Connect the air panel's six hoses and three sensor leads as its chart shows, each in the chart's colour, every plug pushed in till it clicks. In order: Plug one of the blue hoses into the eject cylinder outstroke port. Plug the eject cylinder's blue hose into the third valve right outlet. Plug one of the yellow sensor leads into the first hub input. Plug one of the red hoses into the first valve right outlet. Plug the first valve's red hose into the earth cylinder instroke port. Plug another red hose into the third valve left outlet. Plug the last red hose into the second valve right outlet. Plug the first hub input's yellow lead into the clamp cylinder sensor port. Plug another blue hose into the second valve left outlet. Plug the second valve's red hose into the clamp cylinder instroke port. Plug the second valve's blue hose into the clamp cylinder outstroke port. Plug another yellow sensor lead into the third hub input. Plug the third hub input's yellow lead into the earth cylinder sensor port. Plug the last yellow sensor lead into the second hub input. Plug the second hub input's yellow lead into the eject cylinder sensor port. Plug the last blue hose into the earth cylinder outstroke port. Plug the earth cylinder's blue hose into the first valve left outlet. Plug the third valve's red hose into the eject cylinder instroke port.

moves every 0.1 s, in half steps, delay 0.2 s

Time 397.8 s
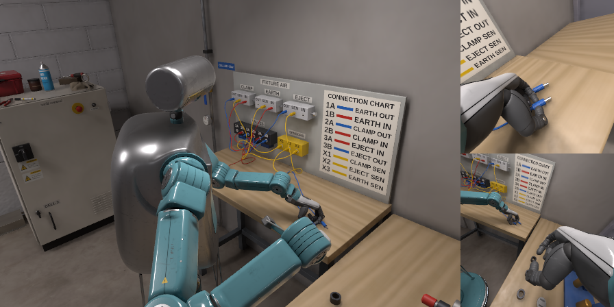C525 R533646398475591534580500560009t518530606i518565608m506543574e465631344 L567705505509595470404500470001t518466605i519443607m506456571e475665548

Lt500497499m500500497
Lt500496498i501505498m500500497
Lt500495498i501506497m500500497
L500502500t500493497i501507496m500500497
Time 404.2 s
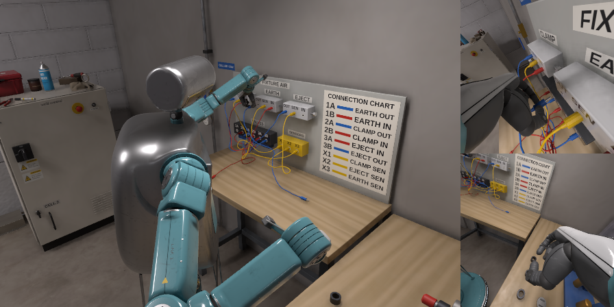C525 R533646398475591534580500560009t518530606i518565608m506543574e465631344 L517625652530595512564489424001t519466606i519444608m506455562e458610604

hold
hold
hold
L501500502
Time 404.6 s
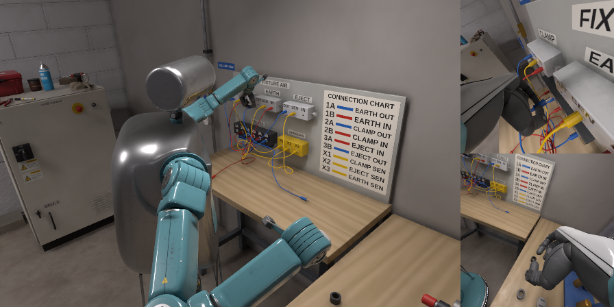C525 R533646398475591534580500560009t518530606i518565608m506543574e465631344 L517625652531594512564489424001t519466606i519444608m506455562e457610604

L507500506499502503500
L514500511498502505500
L517500514498504505500
L517500514497504503500
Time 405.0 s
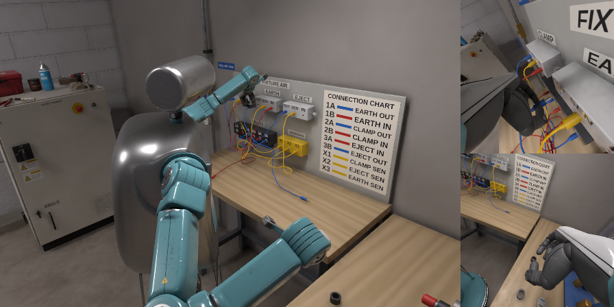C525 R533646398475591534580500560009t518530606i518565608m506543574e465631344 L518625653529595511563490423001t519466606i519444608m506455562e460610604

L515500513
L513500510
L510498507
L507498506502500499500
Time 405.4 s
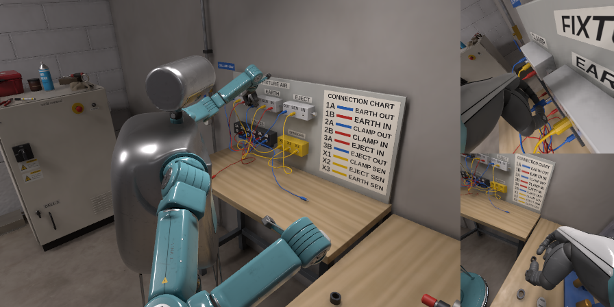C525 R533646398475591534580500560009t518530606i518565608m506543574e465631344 L522625656528596509562489422001t519466606i519444608m506455562e465609602

L504498505507500495500
L504498505510498489500
L503500503514498483500t500495497
L503502501515498480500t500494497i501507496
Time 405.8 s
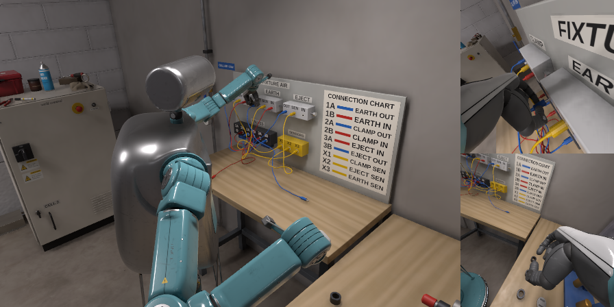C525 R533646398475591534580500560009t518530606i518565608m506543574e465631344 L523625657531594513562490422001t518466606i519444608m506455562e464609602

L501500502511498486500t500493497
Lt501492496i502509495
L502500499t501491495
Lt502490495i502510494
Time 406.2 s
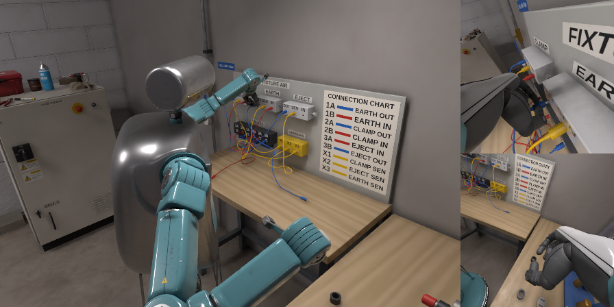C525 R533646398475591534580500560009t518530606i518565608m506543574e465631344 L523625657539590521562490423001t517466606i518444608m506455562e459611604

hold
Lt502487493i503513492m500500501
L504500498t503480488i504519486m500500502
Lt504475484i506523482m500500501
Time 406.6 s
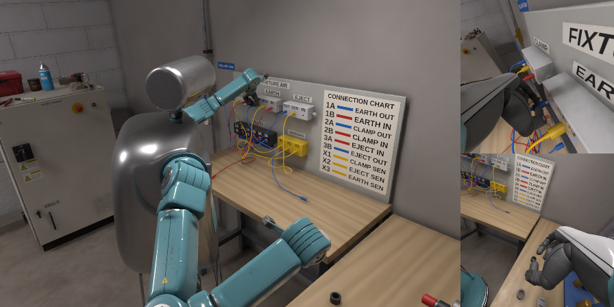C525 R533646398475591534580500560009t518530606i518565608m506543574e465631344 L523625657539590521563490423001t517466606i518444608m506455562e459611604

hold
L504502498t504475483i506524481
L507502501
L511502504m500500499
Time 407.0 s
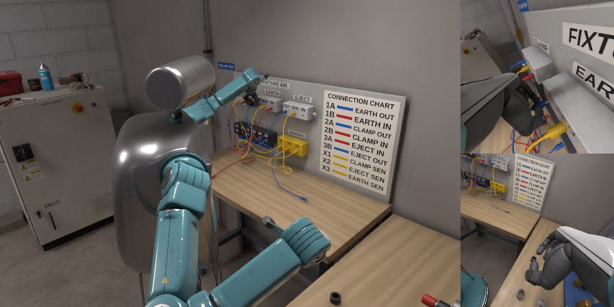C525 R533646398475591534580500560009t518530606i518565608m506543574e465631344 L523625657539590521563490423000t517465607i518443609m506455563e459611604

L513502505
L516502506
L516500506
L518500507
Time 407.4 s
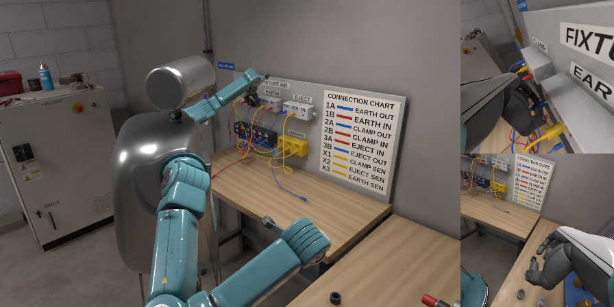C525 R533646398475591534580500560009t518530606i518565608m506543574e465631344 L524625658539590521563490423000t517464606i518443609m506455562e461611603

L521502508
L524502509
hold
hold
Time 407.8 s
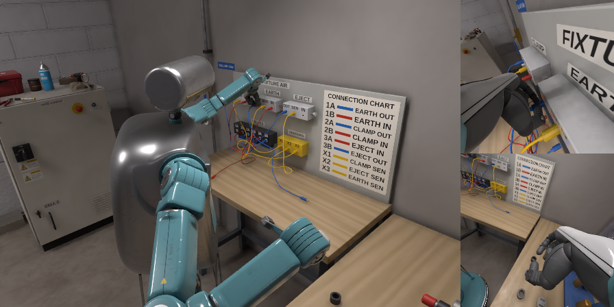C525 R533646398475591534580499560009t518530606i518565608m506543574e465631344 L526625659539590521563490423000t515464606i518443609m506455562e463611602

hold
L510500502
L504500500
L499498498
L495496498
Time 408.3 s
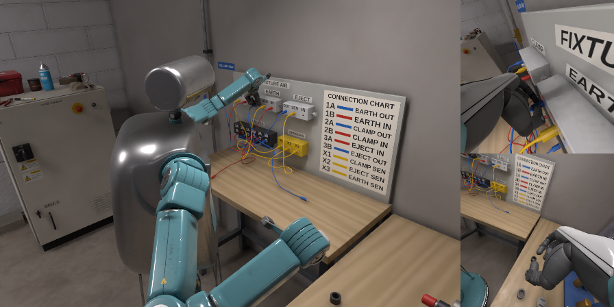C525 R533646398475591534580500560009t518530606i518565608m506543574e465631344 L526625659539590521563490423000t515464606i518443609m506455562e463611603

hold
hold
L499498498t504481488i505520486
L502500499t501493496i501508496
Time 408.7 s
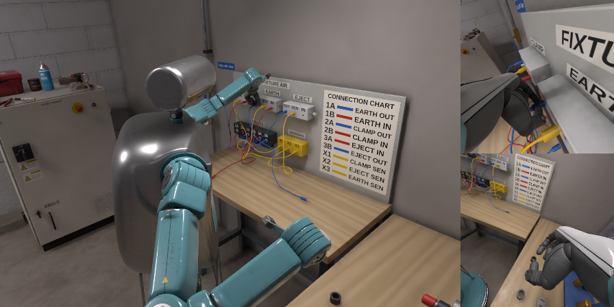C525 R533646398475591534580500559009t518530606i518565608m506543574e465631344 L525625659539590521562490423000t516464606i518443609m506455562e462611603

Lt500501500i500499500
hold
Lt500502500i500498500
Lt500503500i500498500
Lt500506501i499493499m500500502
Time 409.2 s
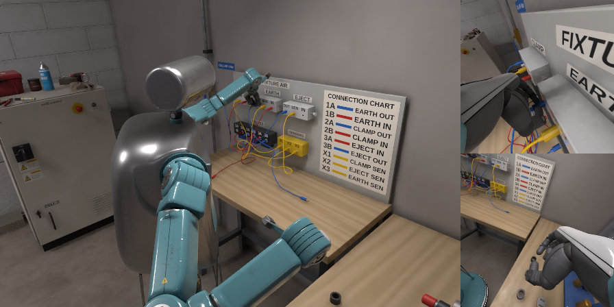C525 R533646398475591534580500560009t518530606i518565608m506543574e465631344 L525625659539590521562490422003t516466606i518441610m506455562e462611603

Lt501505500i499494498m500501506
Lt501501500i499497499m500502507
L500498500i500500499m500501507
L497494499i500501500m500500506
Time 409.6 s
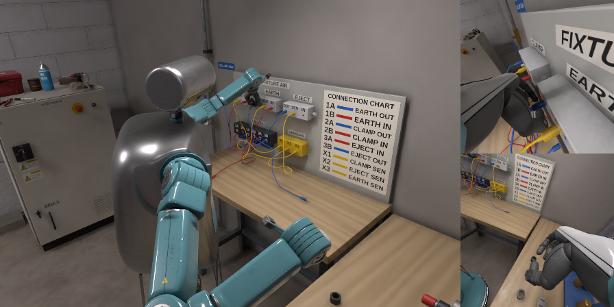C525 R533646398475591534580500560009t518530606i518565608m506543574e465631344 L525625659539590521562490422010t517471607i517435608m506456568e462611603

L496488495
L492482491i500501500
L488476481500502500500m500500501
L486472469501504502500m500500501
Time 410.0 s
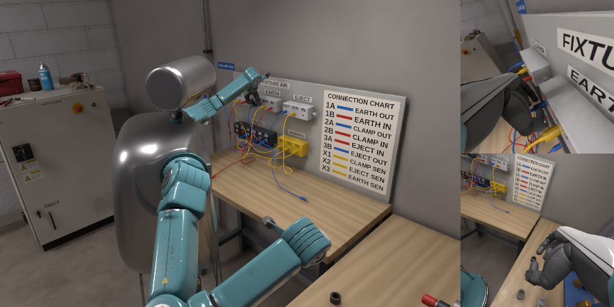C525 R533646398475591534580500560009t518530606i518565608m506543574e465631344 L525623658539590521562490422008t517470607i518436608m506457573e461611603

L486468454501508502500e475490507
L488468438500512500500e465484509
L493470424501516497500e461472511
L500478410502520499500e458462510
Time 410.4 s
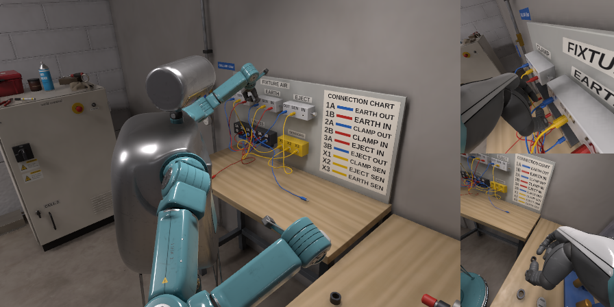C525 R533646398475591534580500560009t518530606i518565608m506543574e465631344 L522616648540589519558491419008t517469607i518437608m506457574e456609605

L507490401500522500500e464464507
L517504399500524500500e482472504
L528514400499524498500e498486501
L536524403499524498500e514498498
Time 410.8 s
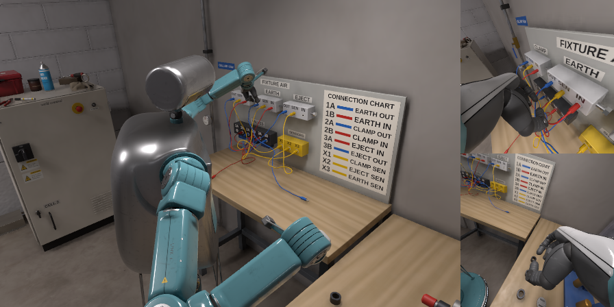C525 R533646398475591534580500560009t518530606i518565608m506543574e465631344 L523614628543589515545493411008t517469607i518437608m506457574e449602606

L543530403499524498500e529508496
L547534403501524497500e541518493
L548536405502524499500e547518493
L548536405502524499500
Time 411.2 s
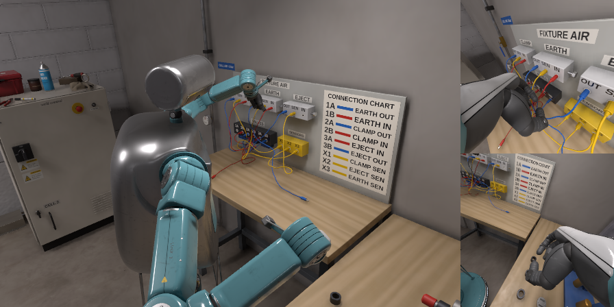C525 R533646398475591534580500560009t518530606i518565608m506543574e465631344 L532619608547588508529493405008t517469607i518437608m506457574e455603605

L549534407501524497500
L548534405499524498500e552514484
L546536406499524498500e554508479
L547534407501524497500e557512475
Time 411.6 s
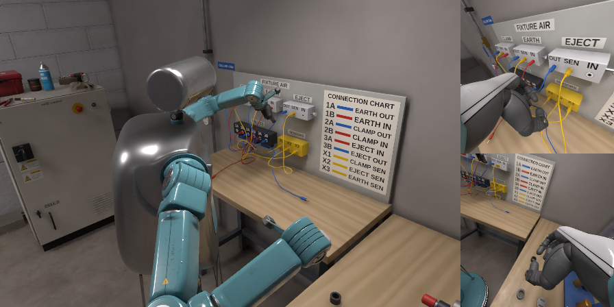C525 R533646398475591534580500560009t518530606i518565608m506543574e465631344 L542627588548588501512494401008t517469607i518437608m506457574e466607602

L547536407501524497500e561520469
L548536405501524497500e560524467
L548536405501524497500e558524464
L547536407501524497500e557524460
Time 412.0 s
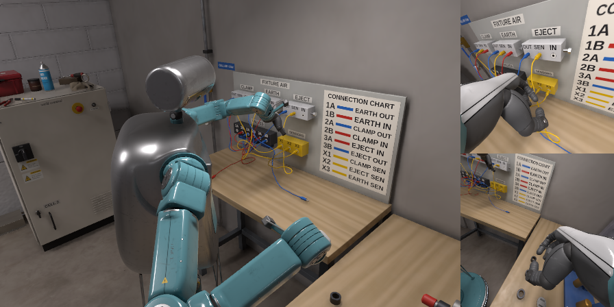C525 R533646398475591534580500560009t518530606i518565608m506543574e465631344 L552634568549587493495495400008t517469607i518437608m506457574e479610596

L547534407500524496500e553522457
L548534405500524496500e552522453
L548534405501524497500e550520450
L547536407501524497500e546520449
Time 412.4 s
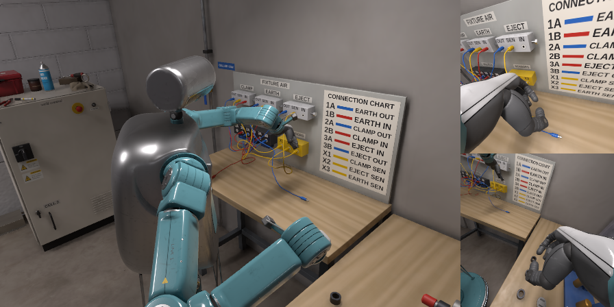C525 R533646398475591534580500560009t518530606i518565608m506543574e465631344 L562642547550586486478496403008t517469607i518437608m506457574e491615587

L547536407498524496500e542520447
L547536407498524496500e540518446
L549534407500524496500e538516442
L549534407500524496500e536516438
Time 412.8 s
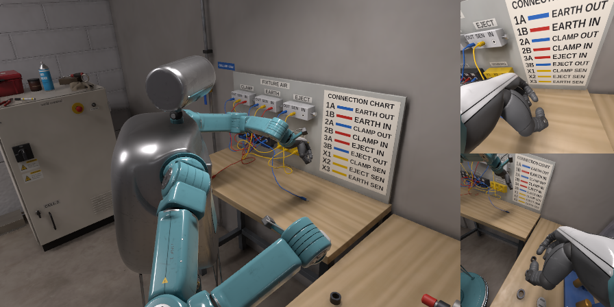C525 R533646398475591534580500560009t518530606i518565608m506543574e465631344 L572649527548585477461497408008t517469607i518437608m506457574e500619575

L549536409498524496500e529524437
L549540413498524496500
L552544420500524496500
L559550430500524496500
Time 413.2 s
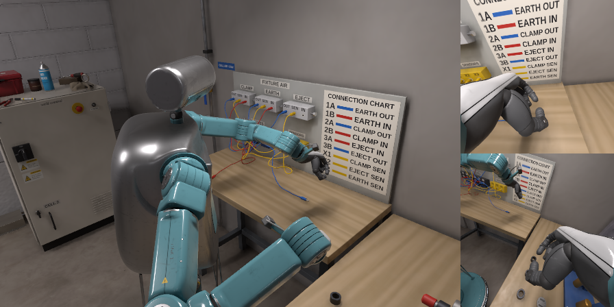C525 R533646398475591534580500560009t518530606i518565608m506543574e465631344 L582657508545584469446498416008t517469607i518437608m506457574e507623562

L562558442498522496500
L565562454498522496500
L561560465498520496500
L552554475498518496500e507508456
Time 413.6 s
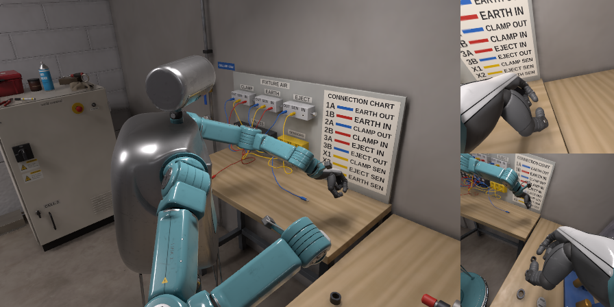C525 R533646398475591534580500560009t518530606i518565608m506543574e465631344 L594669494541583462433499426008t517469607i518437608m506457574e510627549

L539542485498512496500e506502464
L529526492499508498500e504502474
L516516497e502504484
hold
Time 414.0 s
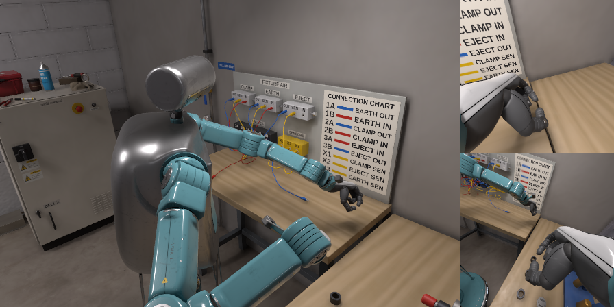C525 R533646398475591534580500560009t518530606i518565608m506543574e465631344 L603678489538583458426500433008t517469607i518437608m506457574e511629540

L503500501499500498500
hold
hold
hold
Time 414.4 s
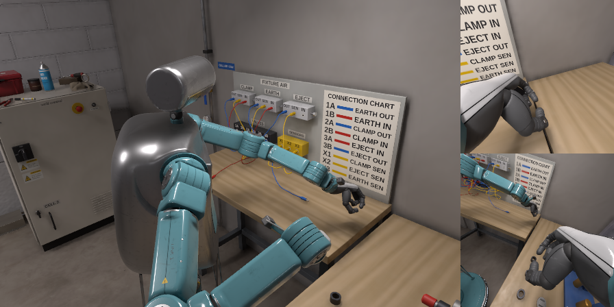C525 R533646398475591534580500560009t518530606i518565608m506543574e465631344 L604678489538582457425500434008t517469607i518437608m506457574e511629540

hold
B499503500
B496512500
L499500503 B491525501
B487537502
B483547502
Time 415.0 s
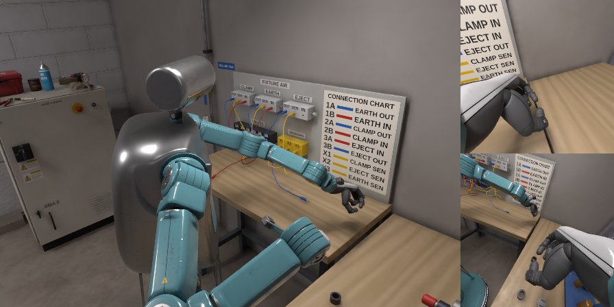C525 R532646401475590535580500560009t518530606i518565608m506543574e462631349 L603679492538582458425500434008t517469607i518437608m506457574e508629544

B480553502
B479557502
B479557502
B480555502
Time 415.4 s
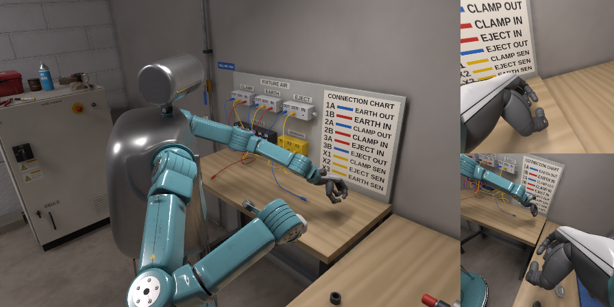C525 R520646421475590534580500560009t518530606i518565608m506543574e450631369 L590679512538582458426500433008t517469607i518437608m506457574e495629565

B482549502
B485540502
B489529501
B494517501
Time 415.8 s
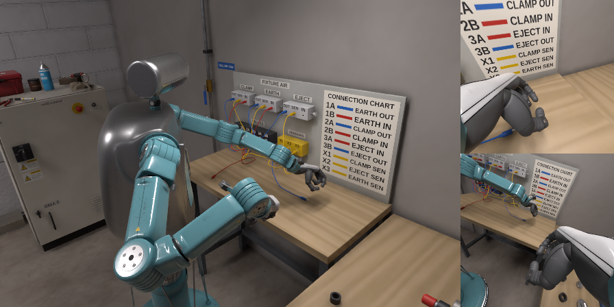C525 R507646443475591534580500561009t518530606i518565608m506543574e439631389 L577678535539582458426500433008t517469607i518437608m506457574e482629585

hold
hold
hold
hold
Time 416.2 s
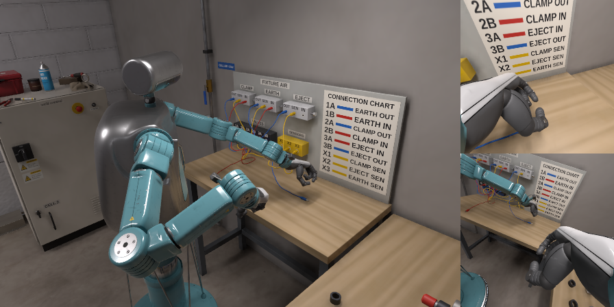C525 R504646448475591534579500561009t518530606i518565608m506543574e437631392 L573678541539582458426500433008t517469607i518437608m506457574e480629589

hold
hold
hold
hold
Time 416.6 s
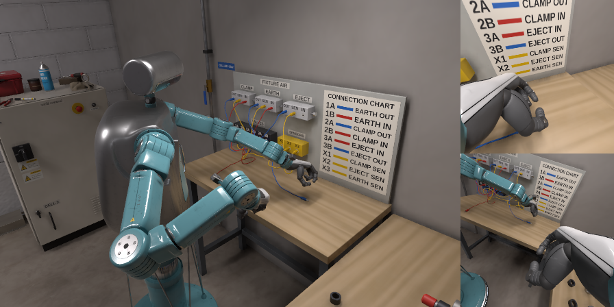C525 R504646448474591534579500561009t518530606i518565608m506543574e437631392 L574678540539582458426500432008t517469607i518437608m506457574e480629589

L500504496e496510495
L500512491499502498500e489528485
L500524489e481544478
L498532495e477548473
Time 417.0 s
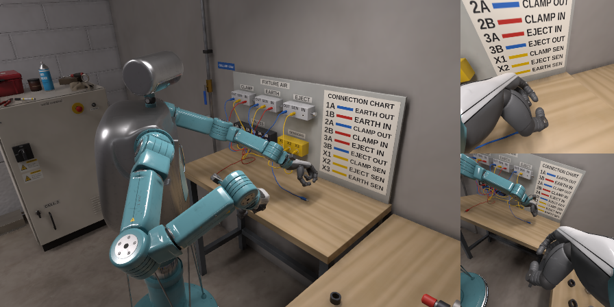C525 R504646448474591534579500561009t518530606i518565608m506543574e437631392 L574679540539582458426500433008t517469607i518437608m506457574e479632588

L496534500e479542477
L497524503500498500500e485526487
Le495510493
L500502500500500500500
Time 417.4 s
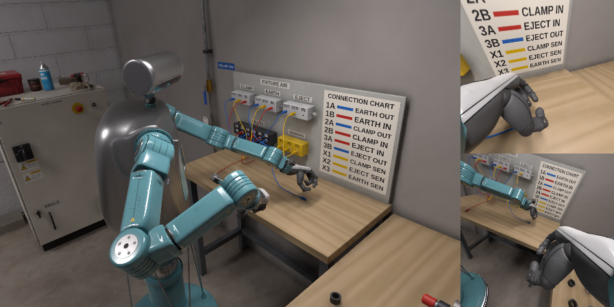C525 R504646448474591534579500561009t518530606i518565608m506543574e437631392 L573685539539582457426500433008t517469607i518437608m506457574e475640583

hold
hold
L495504509t501501500i500499500
L490510517t500503500i500498500
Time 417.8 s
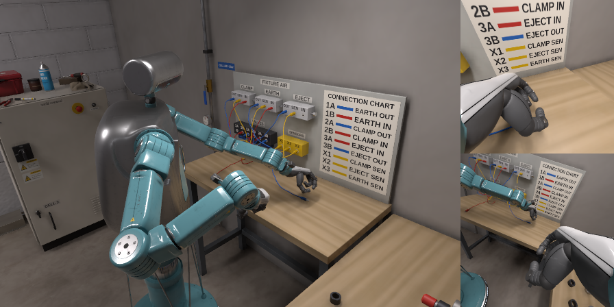C525 R504646448474591534579500561009t518530606i518565608m506543574e437631392 L573686539539582457426500433008t517469607i518437608m506457574e475640583

L484518529
L480522535
L478526540
L476526541
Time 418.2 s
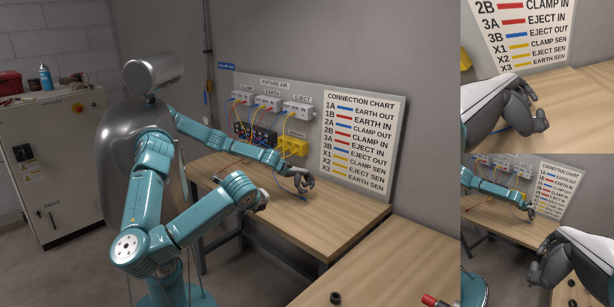C525 R504646448474591534579500561009t518530606i518565608m506543574e437631392 L570689544539582457426500433011t517472607i518435608m506457574e472643589

L476526541
L478526540
L483520531
L488514523
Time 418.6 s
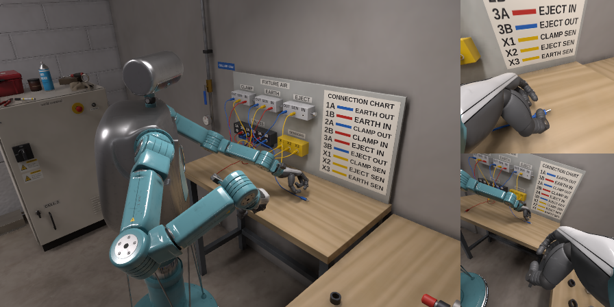C525 R504646448474591534579500561009t518530606i518565608m506543574e437631392 L565694553539582457426500433012t517472607i518435608m506457574e467647596

L494506511
hold
hold
hold
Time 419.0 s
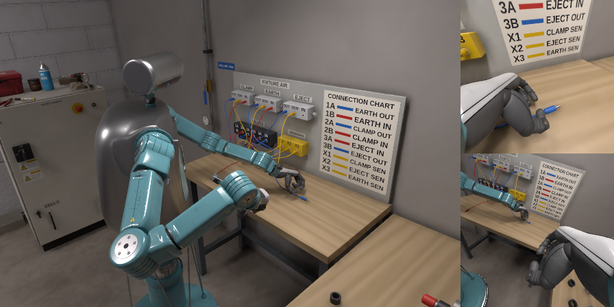C525 R504646448474591534579500561009t518530606i518565608m506543574e437631392 L564696556539582457426500433012t517472607i518435608m506457574e465648599

hold
L504504494
L510508489
L516512482
L518516481
L514518483
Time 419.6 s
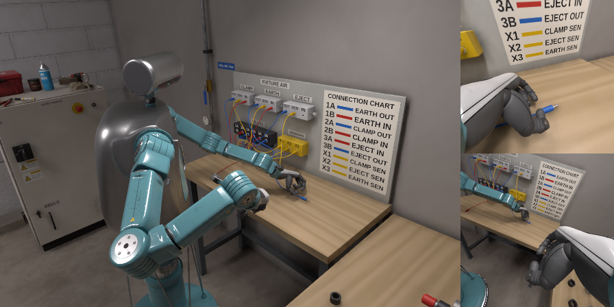C525 R504646448474591534579500561009t518530606i518565608m506543574e437631392 L566698554538582457426500433012t517472607i518435608m506457574e467648596

L510520489500498500500
L506522493
L502524499e505498487
L500518500
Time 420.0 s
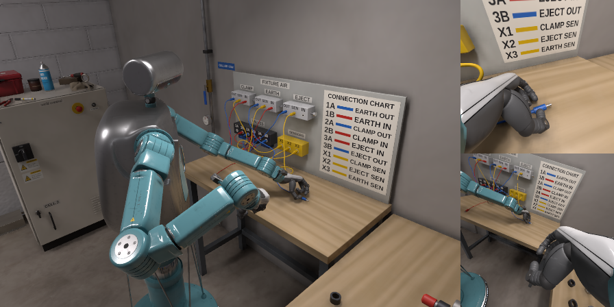C525 R504646448474591534579500561009t518530606i518565608m506543574e437631392 L568702551539582458426500432012t517472607i518435608m506457574e469648590

L501512502
hold
hold
hold
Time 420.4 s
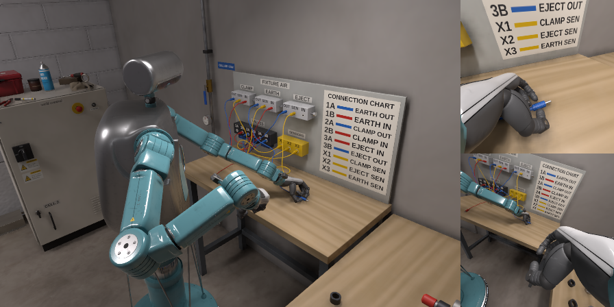C525 R504646448474591534579500561009t518530606i518565608m506543574e437631392 L568704551539582457426500432011t517472606i518435608m506457574e469647589

hold
hold
Li499499500
Lt500497500i500503500
Lt500495500i500505500
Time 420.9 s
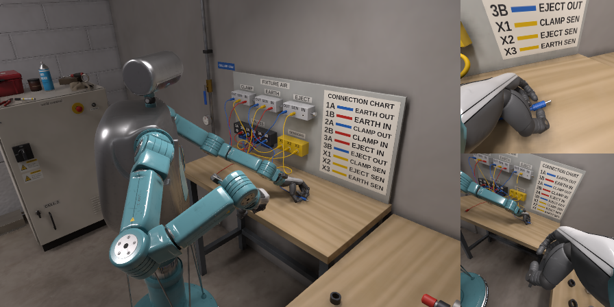C525 R504646448474591534579500561009t518530606i518565608m506543574e437631392 L568704551539582457426500432011t517472606i518435608m506457574e469647589

hold
Li501505500
Lt500498500i501505500
Lt500498500i501505500
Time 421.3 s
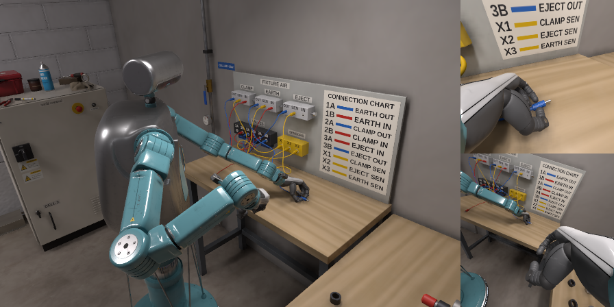C525 R504646448474591534579500561009t518530606i518565608m506543574e437631392 L568704551539582457426500432005t518468606i518439608m506457574e469647589

Lt500502500i500501500
Lt500499498i500502498m500500499
Lt500495497i500505497m500500497
L498504501t500492496i501507496
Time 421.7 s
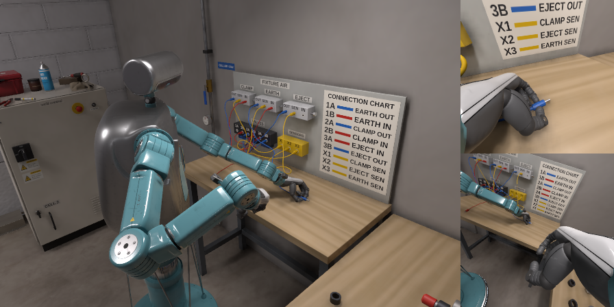C525 R504646448474591534579500561009t518530606i518565608m506543574e437631392 L568704551539582457426500432004t518468606i519442608m506457574e469647588

Lt500495498i501505498m500500497
Lt500495498i501506497m500500497
Lm500500497
Lt501493498i502508497m500500497
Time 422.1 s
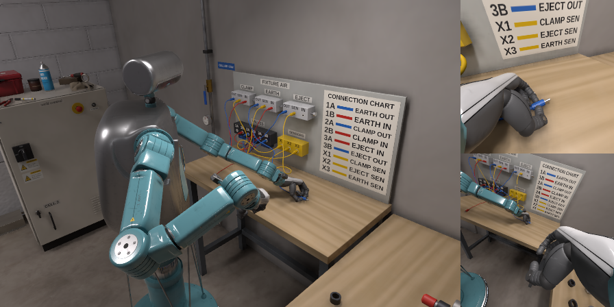C525 R504646448474591534579500561009t518530606i518565608m506543574e437631392 L568705551539582458426500432001t518466605i519443607m506456571e469648588

Lm500500497
hold
Lm500500497
Lt501493497i500509495m500500497
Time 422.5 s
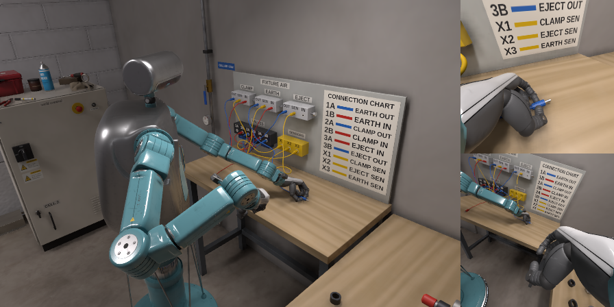C525 R504646448474591534579500561009t518530606i518565608m506543574e437631392 L568705551539582458426500432001t518465605i520443608m507456567e469648589

L500500500t501492496
L500496500m500499498
L496490500i502509495
L491480495499500498500t501495498i502507496m500499499
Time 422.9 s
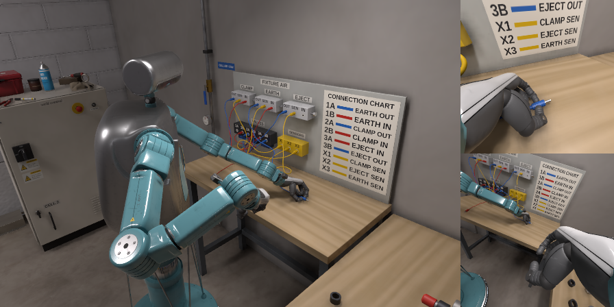C525 R504646448474591534579500561009t518530606i518565608m506543574e437631392 L568704551539582458426500432000t518465605i518443608m507456564e469648589

L484472489497500497500t501498499i501504498
L476468484493498494500
L464466483492496492500
L455464482492494492500t500497499i500505497
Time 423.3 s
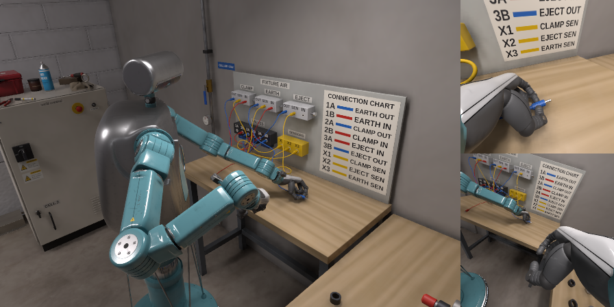C525 R504646448474591534579500561009t518530606i518565608m506543574e437631392 L566700549540581457427500432002t518466606i519443608m507455562e466649593

L443462485492490492500t500496498i501506496e468522531
L432460495492484492500t500495498i501507496e463524529
L419460505495476493500t501494497i502508496e456528528
L411460517495472493500t501493497
